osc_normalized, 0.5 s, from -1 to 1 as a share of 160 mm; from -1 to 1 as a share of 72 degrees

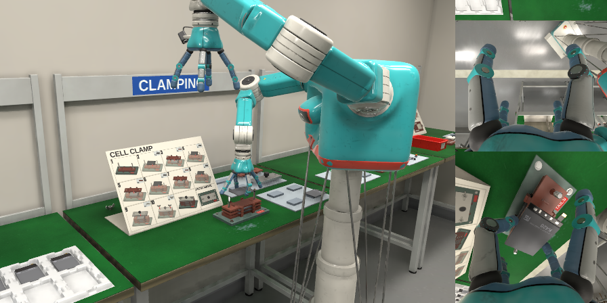R 348 -146 103, 0 0 -100, -53 85 0, 58, tips 0 -35 123, 84 0 118, 0 36 123, -84 0 118. L 427 335 537, 0 0 -100, 0 -100 0, 126, tips 0 73 123, 73 0 123, 0 -73 123, -73 0 123. Base. Camera 313 1237 614, 6 -97 -25, -100 -7 2

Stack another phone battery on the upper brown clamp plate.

[-0.019, -0.009, -0.116, -0.007, 0.008, 0.000, 0.32, 0.000, 0.000, 0.000, 0.000, 0.000, 0.000, 0.000, 0.000, 0.000, 0.000, 0.000, 0.000, 0.000, 0.000, 0.000, 0.000, 0.000, 0.000, -1.00, 0.000, 0.000, 0.000, 0.000, 0.000, 0.000, 0.000, 0.000, 0.000, 0.000, 0.000, 0.000, 0.000, 0.000, 0.000]
